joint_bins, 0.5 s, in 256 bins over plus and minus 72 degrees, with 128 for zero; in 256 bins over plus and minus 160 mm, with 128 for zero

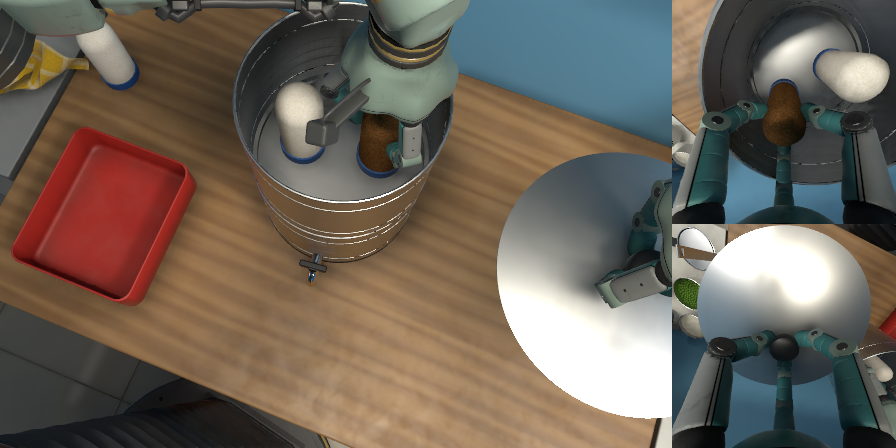R joints 102 36 -88 82 -125 125 93, 561 -232 365, 0 0 -100, 0 100 0, 22, tips 0 -20 146, 17 12 146, -14 9 146. L joints 99 4 -105 58 -106 100 129, 603 11 264, 0 0 -100, -30 95 0, 42, tips 0 29 146, 25 -14 146, -25 -15 146. Torso joints 439. Camera 368 -74 797, 21 13 -97, 54 -84 1

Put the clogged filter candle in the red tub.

128 128 128 128 128 128 128 13 128 128 128 128 129 128 128 128 128 129 128 128 127 128 129 127 50 128 128 128 128 129 128 128 128 128 128
